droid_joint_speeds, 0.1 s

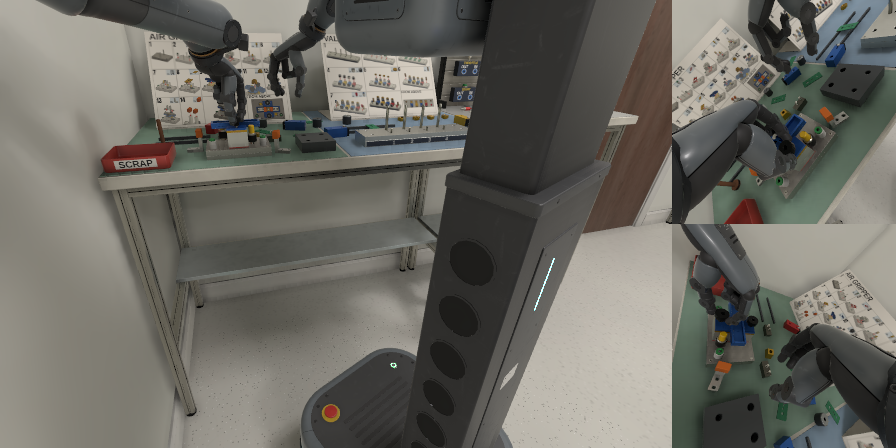R joints 93 60 -98 111 -116 43 -122, 508 -28 987, 0 0 -100, 88 47 0, 36, tips 17 20 124, 26 73 125, 6 73 125, -13 40 66. L joints 38 73 -60 129 49 -46 30, 495 129 943, -1 1 -100, -74 68 1, 8, tips 18 -30 123, 25 -64 124, 6 -45 63, -14 -43 56. Torso joints 711. Base. Camera -278 454 1104, 68 -55 -48, -63 -78 1

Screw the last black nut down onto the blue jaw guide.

[0.01, -0.01, 0.00, 0.01, -0.01, 0.02, 0.02, 0.62, 0.000, 0.000, 0.000, 0.000, 0.000, 0.000, 0.000, 0.000, 0.000, 0.000, 0.000, 0.000, 0.53, 0.00, -0.12, -0.42, 2.09, 0.09, -2.72, 1.00, 0.000, 0.000, 0.000, 0.000, 0.000, 0.000, 0.000, 0.000, 0.000, 0.000, 0.000, 0.000, -0.001, 0.000, 0.000, 0.00]
